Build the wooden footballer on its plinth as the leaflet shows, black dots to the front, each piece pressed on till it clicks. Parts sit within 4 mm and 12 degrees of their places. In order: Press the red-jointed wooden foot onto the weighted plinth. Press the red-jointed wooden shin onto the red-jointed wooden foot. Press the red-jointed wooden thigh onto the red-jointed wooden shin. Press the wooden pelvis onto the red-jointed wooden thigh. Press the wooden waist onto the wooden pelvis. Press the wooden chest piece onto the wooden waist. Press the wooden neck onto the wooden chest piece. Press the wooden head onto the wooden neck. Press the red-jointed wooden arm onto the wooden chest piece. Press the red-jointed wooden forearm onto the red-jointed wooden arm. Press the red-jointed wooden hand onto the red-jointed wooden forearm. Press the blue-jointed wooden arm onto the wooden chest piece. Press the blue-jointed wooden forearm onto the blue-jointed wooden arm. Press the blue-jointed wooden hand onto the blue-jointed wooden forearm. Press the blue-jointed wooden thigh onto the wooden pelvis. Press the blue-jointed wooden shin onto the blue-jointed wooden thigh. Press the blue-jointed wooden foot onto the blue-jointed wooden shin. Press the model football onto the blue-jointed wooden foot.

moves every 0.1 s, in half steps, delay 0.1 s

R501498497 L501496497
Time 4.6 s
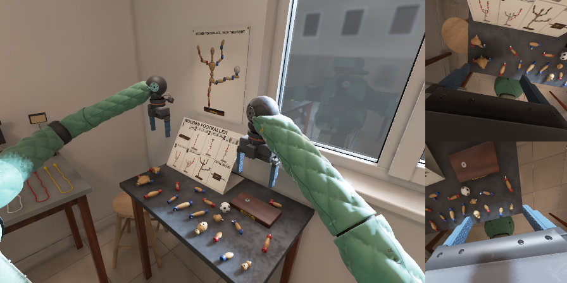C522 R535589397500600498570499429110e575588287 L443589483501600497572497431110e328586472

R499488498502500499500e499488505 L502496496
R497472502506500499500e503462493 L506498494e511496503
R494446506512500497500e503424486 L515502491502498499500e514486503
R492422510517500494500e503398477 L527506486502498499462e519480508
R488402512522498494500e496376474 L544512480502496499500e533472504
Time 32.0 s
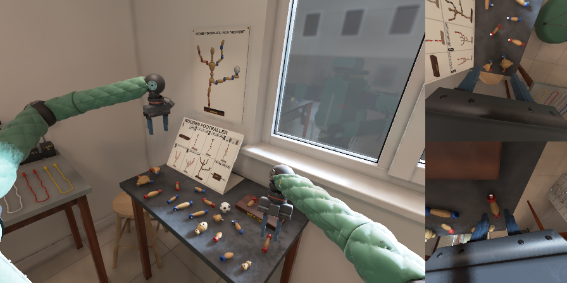C522 R551647388479587455589498454034e576578285 L441587479497600499431497428067e319563468

R496518489500500500500
R498506492
R500500496
hold
R501498497500500500467
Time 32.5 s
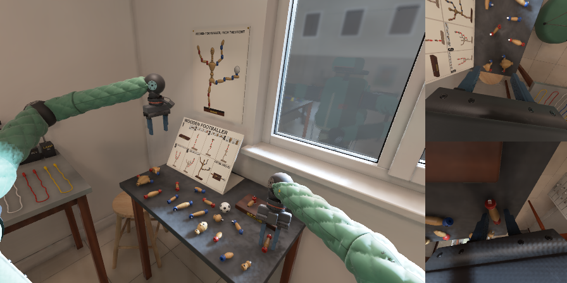C522 R550652386478587455588498453034e576581283 L441587479497600499431498428067e319563468

hold
hold
hold
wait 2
R499492498
R500486500
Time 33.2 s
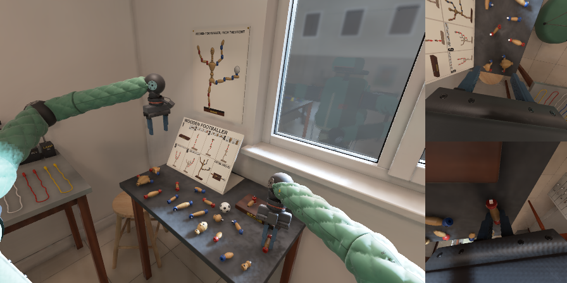C522 R550652386478586455588498453017e576581283 L441587479497600499431497428067e319563468

R500476500503500498500
R501470502505502497500
R503470510511502491500
R502472520517502485500
R500476531524502481500e498478504
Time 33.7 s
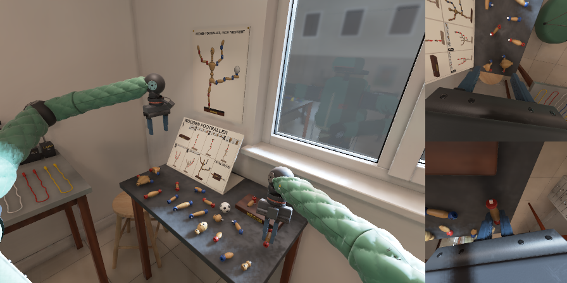C522 R551646388482590460588497452017e576578282 L441587479497600499431497428067e319563468

R498482536528502476500
R497482542531504474500
R495484543530504475500
R496484547530504475500
R494484548530502475500
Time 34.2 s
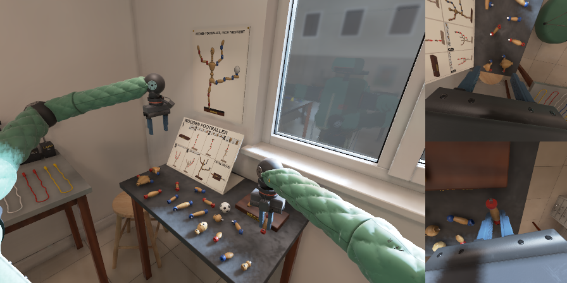C522 R550641398503599485585489448017e576572281 L441586479497600499431498428067e319563468

R496482547531502474500 L501498497
R496482547531504474500
R496482547532504476500
R497482549531504474500
R497480546530504475500
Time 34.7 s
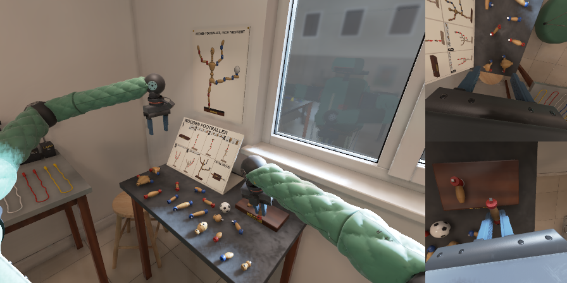C522 R549637412527596512580485441016e575569283 L441587479497600499431497428067e319563468

R496480544530502475500
R493478544531502474500
R493476544531504474500
R493476546531504474500
R492480545531504474500
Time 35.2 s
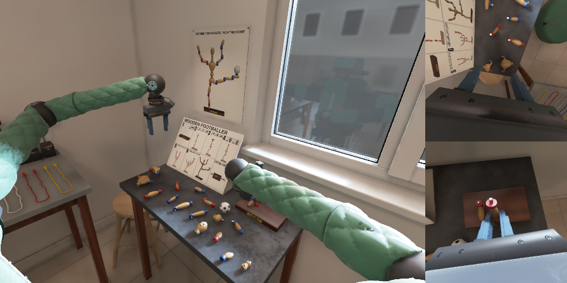C522 R547632424549580535574484434016e574568289 L441587479497600499431497428067e319563468

R494482541530504475500
R497484537528502476500
R496488533526502477500
R499494526523502479500
R503502517517502485500
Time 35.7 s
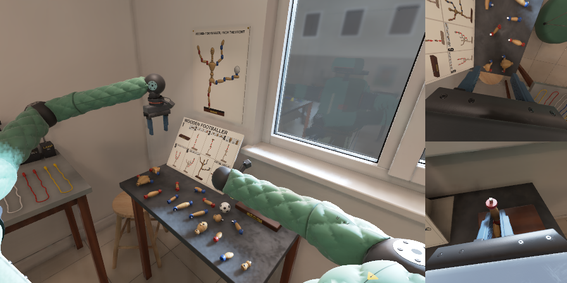C522 R546629435566556551568485428016e572571297 L441587479497600499431497428067e319563468

R506508510511502491500
R507508503
R504506500
hold
hold
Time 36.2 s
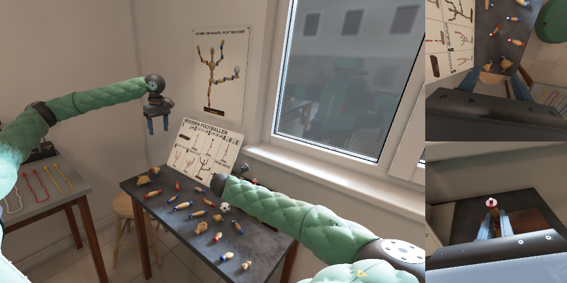C522 R547632438569549553567486427016e571574300 L441587479497600499431497428067e319563468

hold
hold
R501498497
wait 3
R500500500500498500500
R500502500498496501500
R502504499
R501504497
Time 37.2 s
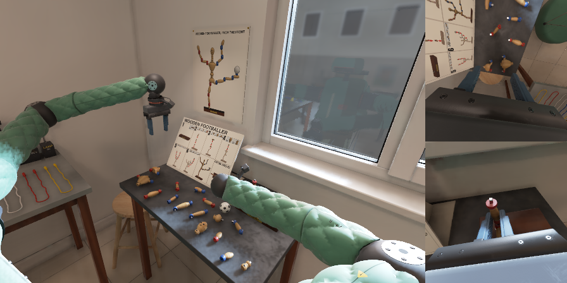C522 R547632438568550554568486428016e571574300 L441587479497600499431497428067e319563468

R501506497
R501504497
hold
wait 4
R499500498
R498504497
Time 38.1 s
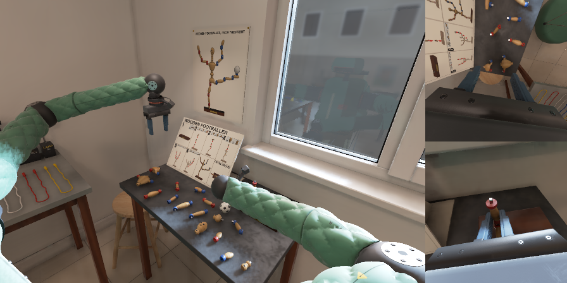C522 R547634438568550554568486428016e571575300 L441587479497600499431497428067e319563468

R498506497
R499506498
R499506498
R498508497
hold
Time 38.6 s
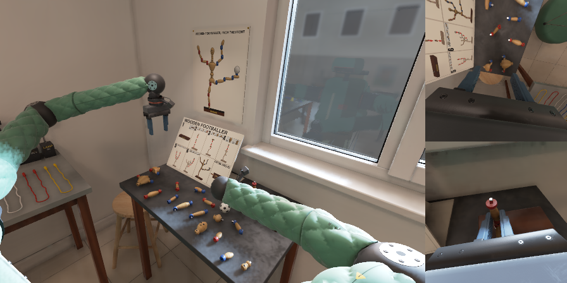C522 R547635438568549554568485428016e571576300 L441587479497600499431498428067e319563468

hold
R499504498 L501496497
R499502498498500501515
R499502498498500501513
hold
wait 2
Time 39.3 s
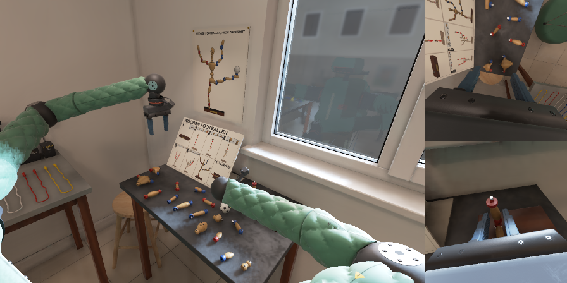C522 R547636438568550554568485428029e571576300 L441587479497600499431497428067e319563468

R500496496
hold
hold
hold
R497494495 L500500496
R490490492 L500504493500496500500
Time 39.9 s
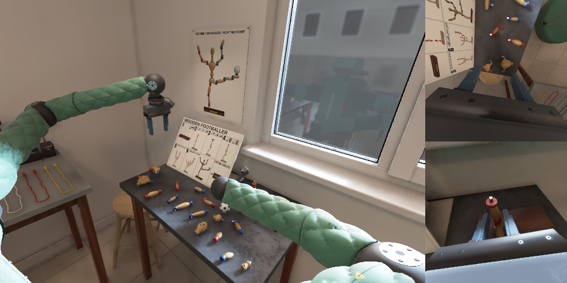C522 R547636438568550554568485428029e571576300 L441587479497600499431497428067e319563468

R484480484501500502500 L500512488500490500500
R478472476 L498520485500482500471
R477456462499500505500 L495528480500474500500
R478440455496500512500 L493534474500470500500
R484422449494502517500 L494540471500466500500
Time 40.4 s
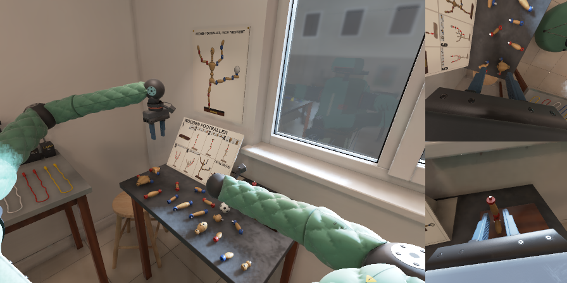C522 R542628431566552554568487428029e572573297 L441593476497600499444497418038e318565468

R494414448493502520500 L496542470500462500500
R500406446495502522500 L496546470501460502500
R505402446495502522500 L495546468501462502500e498512501
R507396445493502523500 L492550467498462501500e497508499
R508400446493500523500 L490546468498462501500
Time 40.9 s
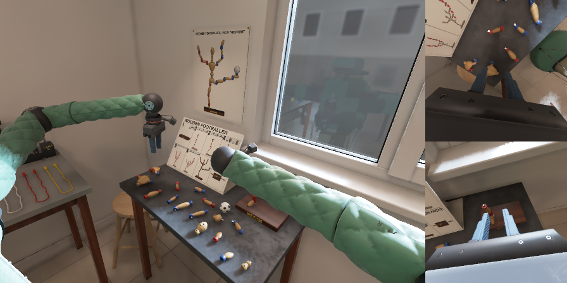C522 R541604418556566550569496428029e575561281 L440606469497600498476498403038e315569467

R508398446493500523500 L492550467500460500500
R509400448493502523500 L493550469500460500500
R508400451493502523500e498464457 L493550469500462500500
R507402454495502522500 L493548469500462500500
R508398451495502522500 L493548469498462501500
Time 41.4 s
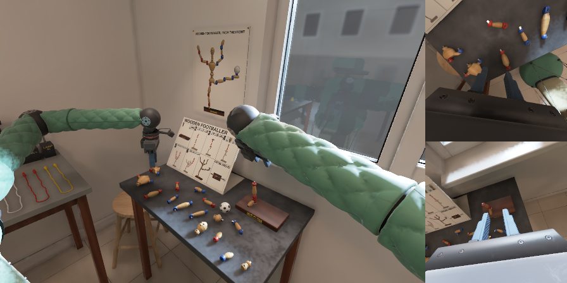C522 R543577404541580545568507427029e575550265 L438620461498600497513497401038e311572466

R511398449492500521500 L494548471498462501500
R511398449492500521500 L496548470500462500500
R508402451495502522500 L495548473500462500500
R505410455495502519500e493476481 L496546477500464500500
R504420460496500516500 L495542480500466500500
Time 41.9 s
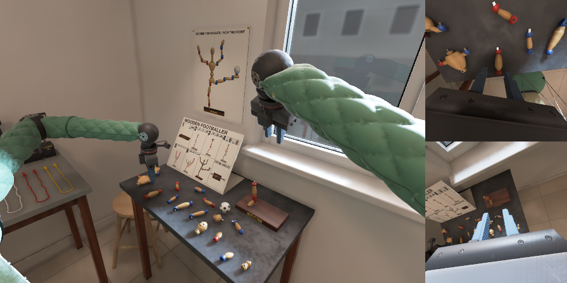C522 R546550392524589540565516426029e573543255 L436635455498600495547497412038e310577466

R502436468496500512500 L496534486500474500500e507508503
R502450473496502509500 L497530490500482500500e507506503
R500470481497502507500 L499518494500490500500e509506504
R500482488 L500510496500494500500e509504504
R500490493 L501502497
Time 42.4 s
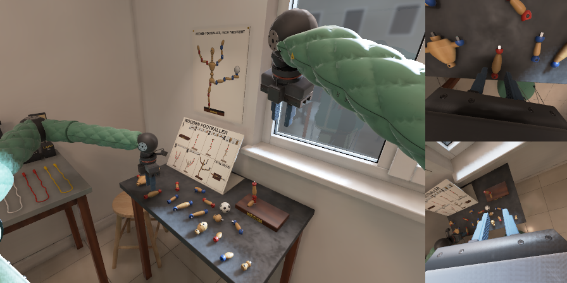C522 R546537385516592537563520425029e571538252 L436643452499600495563497422038e309579466

hold
L499496498
hold
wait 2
L500512496
L500528496498498501500
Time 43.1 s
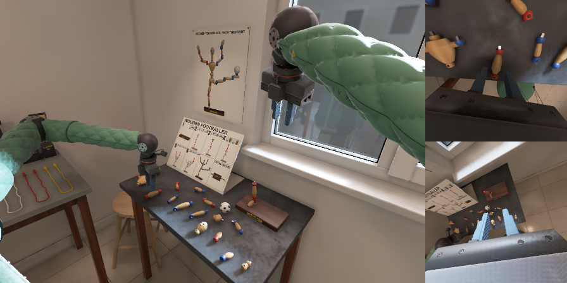C522 R546536385516592537562520424029e571537251 L436643452499600495563497423038e309579466

L498540497498496504500
L498542497499496503500
L499534494
L499518494
L500506496500500500500
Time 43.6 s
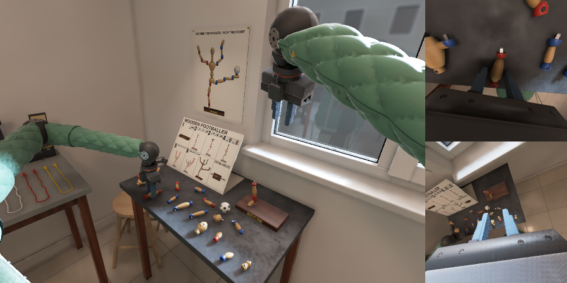C522 R546536385516592537562520424029e571537251 L435654452498600494565497424038e311583467

R500498496
L502496499
L502496499500500500463
hold
hold
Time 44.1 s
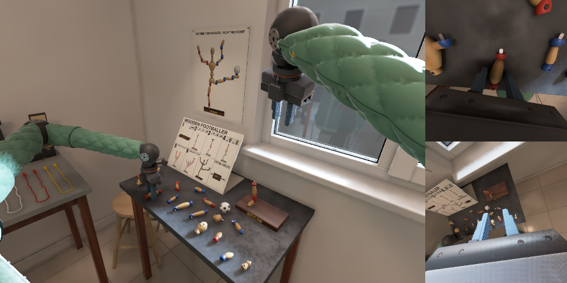C522 R546536385516592537562520424029e571537251 L435655452497600494565497424038e311583467

hold
hold
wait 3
L501490497
L501484497
L505472497503500498500
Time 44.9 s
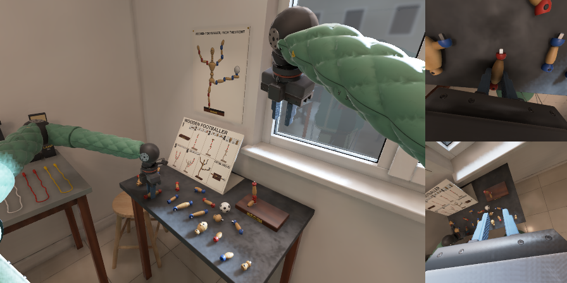C522 R546536385516592537562520424029e571537251 L435654452497600494565497424022e311583467

L513464499507500496500
L535460500513500490500
L559460497519502484500e542484515
L581462496525502480500e559486521
L595464494528502476500e573490521
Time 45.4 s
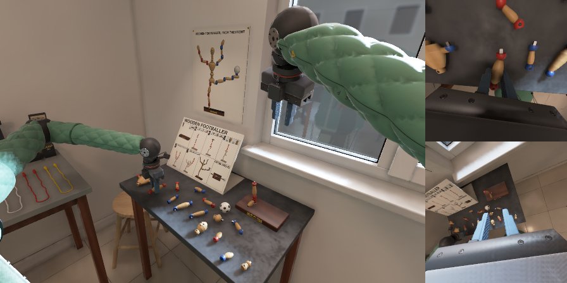C522 R546536385516592537562520424029e571538251 L443646452505600503565499424022e315580468

L599464494529502475500e578490521
L601464493531502474500
L602466490531502474500
L603466489530504473500
L604466491530504473500e592502513
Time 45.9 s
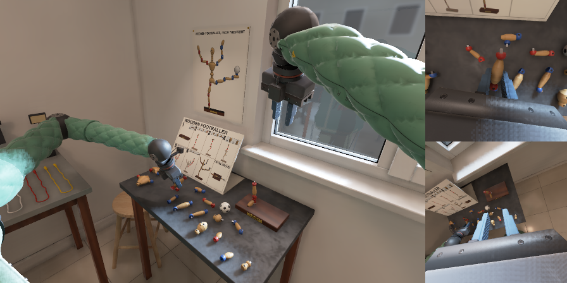C522 R546536385516592537563520424029e571538252 L470636450527592528564505423022e335577473

L604462491531502474500e599498510
L605462488533502473500e600500508
L602464488533502473500e600508503
L599464487531502474500e596510501
L597460486531502474500e594506497
